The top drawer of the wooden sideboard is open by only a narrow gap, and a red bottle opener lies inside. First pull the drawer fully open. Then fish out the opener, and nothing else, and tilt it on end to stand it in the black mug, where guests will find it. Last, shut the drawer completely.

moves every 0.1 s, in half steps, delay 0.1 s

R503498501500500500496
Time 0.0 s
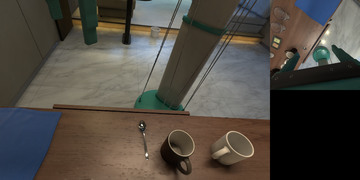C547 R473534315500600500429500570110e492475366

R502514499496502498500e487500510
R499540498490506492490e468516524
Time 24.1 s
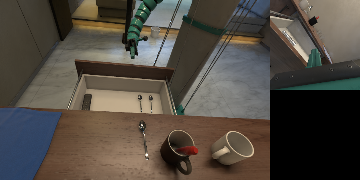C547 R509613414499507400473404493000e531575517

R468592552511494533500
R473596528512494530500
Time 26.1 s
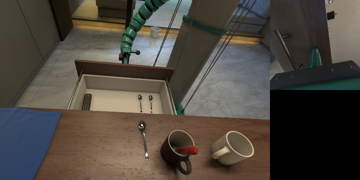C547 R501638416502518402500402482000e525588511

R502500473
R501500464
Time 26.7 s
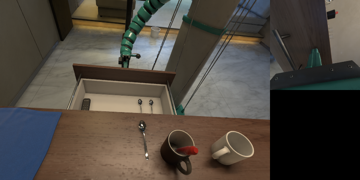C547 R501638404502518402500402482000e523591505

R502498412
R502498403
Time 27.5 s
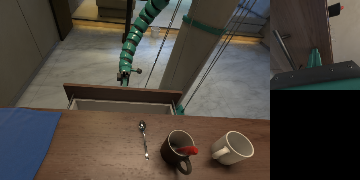C547 R502638365502518402500402482000e518598476

R502500403
R502498403
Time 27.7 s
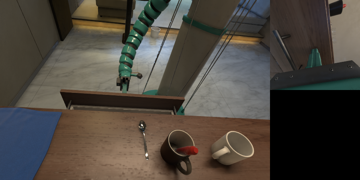C547 R502638355502518402500402482000e518599466

R502498403
R502500407
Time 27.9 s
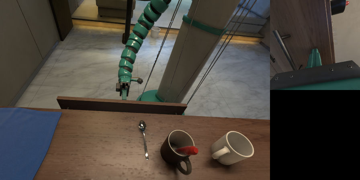C547 R502638344502518402500402482000e517600456

R501498422
R502500442
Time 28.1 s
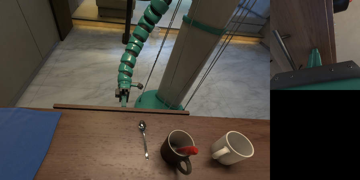C547 R503638335502518402500402482000e518600446

R502496457
R501498467
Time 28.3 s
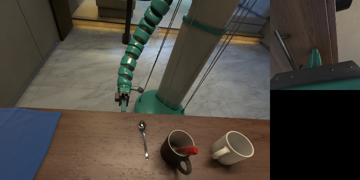C547 R503638329503517402500402483000e518599439

R501498471
R501498471
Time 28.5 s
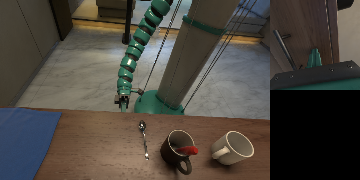C547 R503638326503518402500402482000e518599435

R501498483
R501500495501502502500
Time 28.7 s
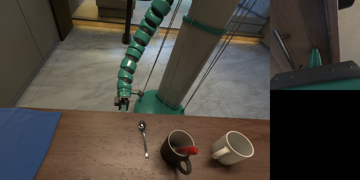C547 R503638324503517402500402483000e519598432

hold
hold
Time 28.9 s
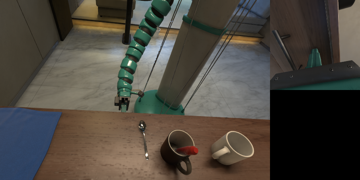C547 R503638324502518402500402482000e519598432

R502500515
R501498537500500500540
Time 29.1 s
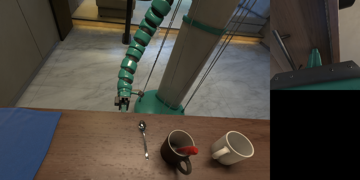C547 R503637324502518402500402482000e519599432

R499490564
R501476574498500501540
